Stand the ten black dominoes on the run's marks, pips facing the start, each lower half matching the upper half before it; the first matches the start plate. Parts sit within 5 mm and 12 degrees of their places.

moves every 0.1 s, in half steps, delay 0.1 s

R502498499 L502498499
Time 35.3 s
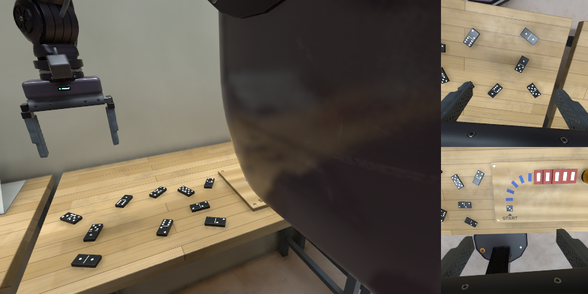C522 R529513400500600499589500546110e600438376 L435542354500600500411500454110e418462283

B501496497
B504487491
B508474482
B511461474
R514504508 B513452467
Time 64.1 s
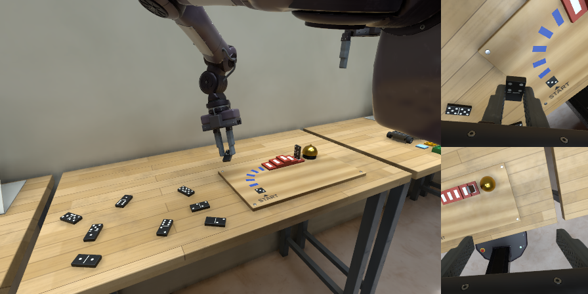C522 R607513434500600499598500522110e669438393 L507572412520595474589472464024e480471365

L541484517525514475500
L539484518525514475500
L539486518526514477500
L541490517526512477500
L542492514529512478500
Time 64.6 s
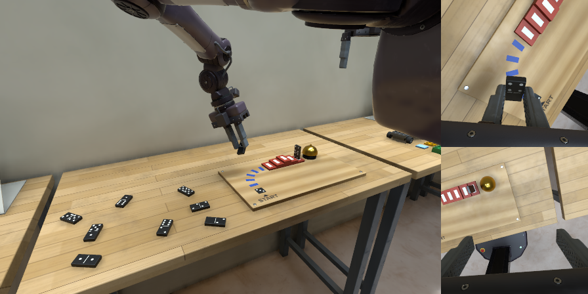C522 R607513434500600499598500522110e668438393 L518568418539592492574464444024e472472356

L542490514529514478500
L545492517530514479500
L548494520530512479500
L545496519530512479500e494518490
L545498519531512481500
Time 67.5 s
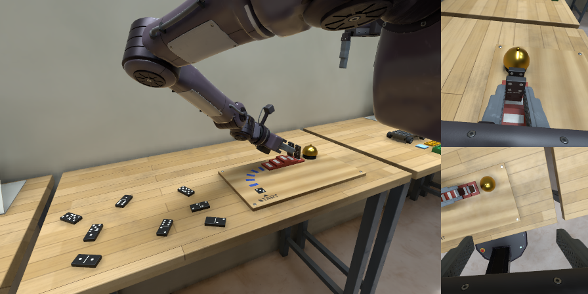C522 R607513434500600499598500522110e669438393 L561580437579550535541500409024e474500356

L505506497
L503506498
L503504498500502500500
hold
L501502497
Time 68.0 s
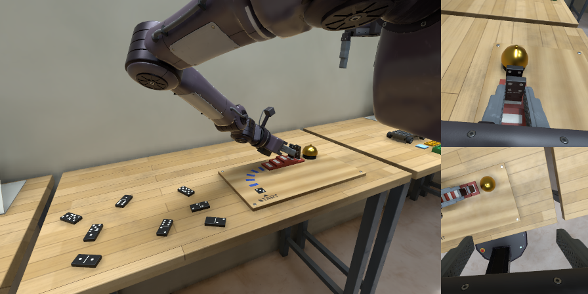C522 R607513434500600499598500522110e669438393 L562581436580550534540499408024e475501356

hold
L500502496
hold
L501500497
L502500499
hold
L501502497
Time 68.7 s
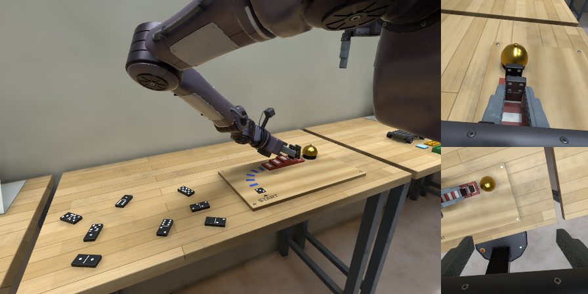C522 R607513434500600499598500522110e669438393 L562582436580550534540499408024e475501357

hold
L501498497
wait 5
L501498497500500500520
hold
hold
hold
hold
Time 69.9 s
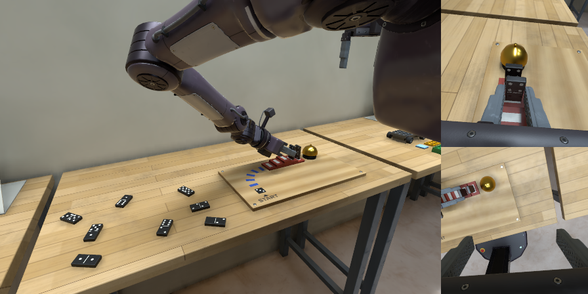C522 R607513434500600499598500522110e669438393 L562582436580550534540499408032e475501357

hold
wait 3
L498494497
L492490495
L486484492
L481478488
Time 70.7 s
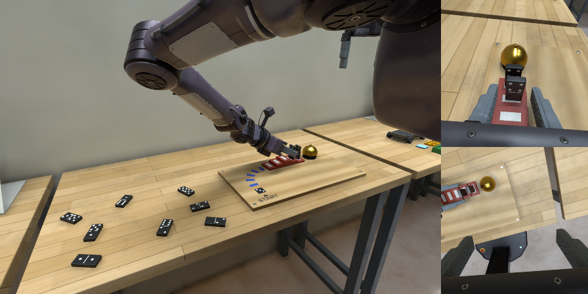C522 R607513434500600499598500522110e669438393 L561581436580550534540499408044e475501356

L479476485
L482480485
hold
hold
hold
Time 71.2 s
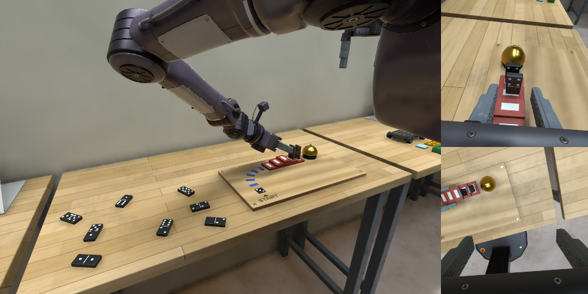C522 R607513434500600499598500522110e669438393 L556576433580550534540499408044e471497352

L501498497
L497496495
L490490492
L483486487497498499500
L474484481489494497500
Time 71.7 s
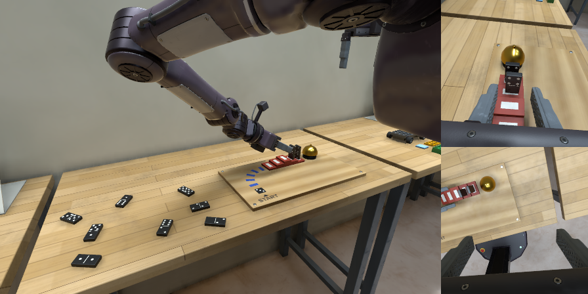C522 R607513434500600499598500522110e669438393 L555576432580550534540499408044e470497351

L467482473481490495500
L463482466474488495500
L465484463468486494500
L470488462465484493500
L471490464468484494500
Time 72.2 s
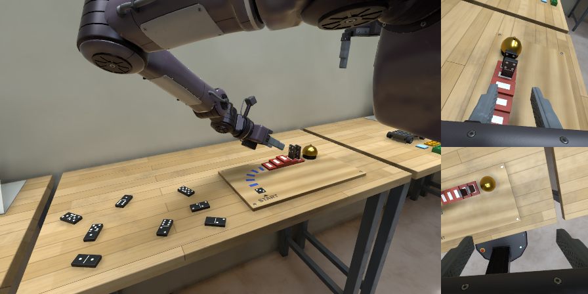C522 R607513434500600499598500522110e669438393 L546572425579553531548479415044e464492342

L471492464468484494500
L472494466466482495500
L474496469466482495500
L475496471469484496500
L477496470469482496500
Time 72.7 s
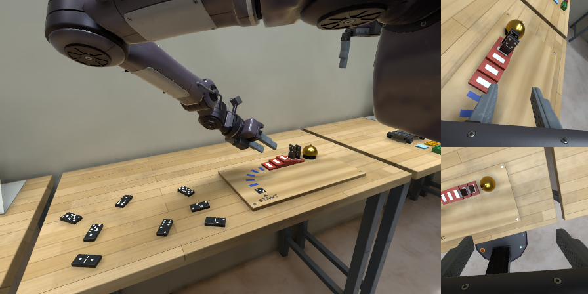C522 R607513434500600499598500522110e669438393 L537570416577559527559452436044e461489334

L480498468467482497500
L481498469467482497500
L481498472468480498500
L479500470468480498500
L478502469468480498500
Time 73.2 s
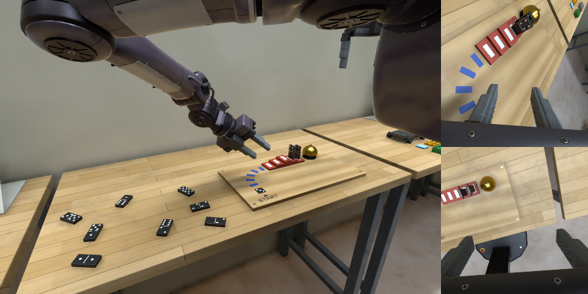C522 R606513434500600499598500522110e668438393 L531570408574564522567434465044e459488327

L477500470470480497500
L478500469470480497500
L481500469468480498500
L484500470469480500500
L484500470469480500500
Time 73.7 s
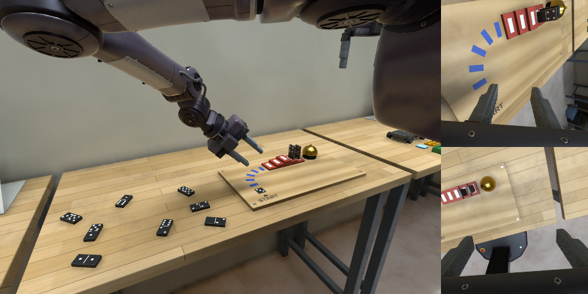C522 R606513434500600499598500522110e668438393 L524570400571568516569428500044e458486322

L484502470469478500500
L481504469469478500500
L478504469471478502500
L481504469471478502500
L481504469471478502500
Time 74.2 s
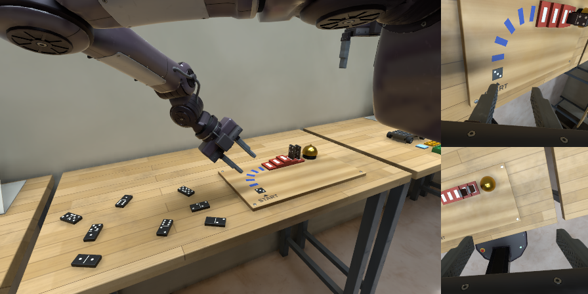C522 R606513434500600499598500522110e668438393 L518571392568572510566433535044e457485317

L481502469472478501500
L480502468473478502500
L480506468472476503500
L481508469472476503500
L479508470472476503500
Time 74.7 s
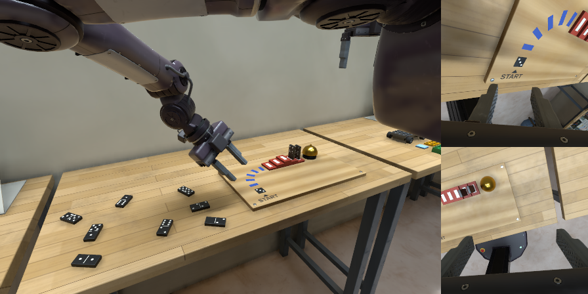C522 R606513434500600499598500522110e668438393 L512573384565576505555448566044e457485313

L479508470472476503500
L481510469473476505500
L482512467473476505500
L480512463473476505500
L477514463473476505500
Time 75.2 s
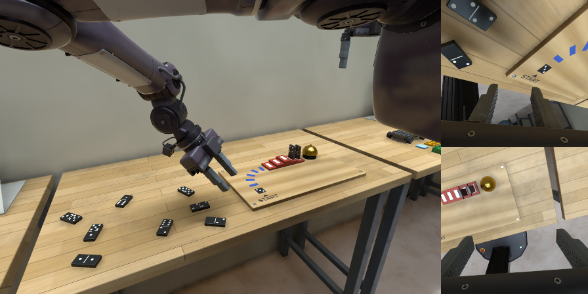C522 R606513434500600499598500522110e668438393 L506576375561579499538471588044e457484310

L479516461474476507500
L479520461474476507500
L476526461478478506500
L478530464484484505500
L486528473492492502500
